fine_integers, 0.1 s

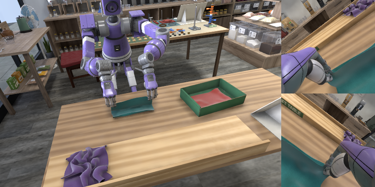R 702 -105 73, 0 0 -100, 100 0 0, 0, tips 15 39 125, 20 51 126, 5 49 126, -13 47 121. L 701 105 72, 0 0 -100, -100 0 0, 0, tips 14 -40 125, 20 -52 126, 5 -48 126, -13 -47 122. Base. Camera 1483 -79 658, -81 14 -57, 22 97 -7
70202,-10451,7263,-22173,-22248,-9,0,1484,3924,12504,2015,5085,12573,497,4866,12586,-1290,4708,12118,70124,10451,7216,22250,-22167,69,0,1371,-3998,12456,2036,-5151,12570,504,-4797,12642,-1285,-4738,12176,0,0,0

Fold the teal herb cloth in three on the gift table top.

69069,-10443,8165,-22408,-22484,-449,0,1733,5915,11765,1950,3793,12085,478,4244,12291,-1286,4727,12159,68906,10535,8318,22441,-22358,465,0,1707,-5878,11739,1960,-3779,12026,503,-4092,12268,-1285,-4809,12163,5,0,0
